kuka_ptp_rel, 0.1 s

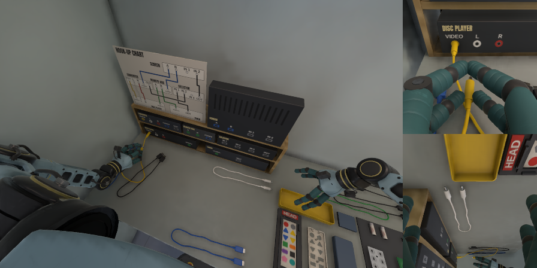R joints 63 46 -85 73 107 -62 -169, 515 -192 922, -4 50 -87, -100 -8 0, 112, tips 19 -66 131, 19 66 131, -19 66 131, -19 -66 131. L joints 9 75 -76 77 -89 -50 -94, 419 522 863, 95 5 -31, 5 -100 0, 0, tips 19 3 132, 19 -8 133, -19 -13 131, -19 10 131. Torso joints 823. Base. Head 26 49. Camera 124 35 1520, 59 29 -75, 43 -90 0

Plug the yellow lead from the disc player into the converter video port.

L: PTP_REL {A1 0.62, A2 -0.37, A3 -0.30, A4 -0.26, A5 -2.75, A6 0.40, A7 2.47}
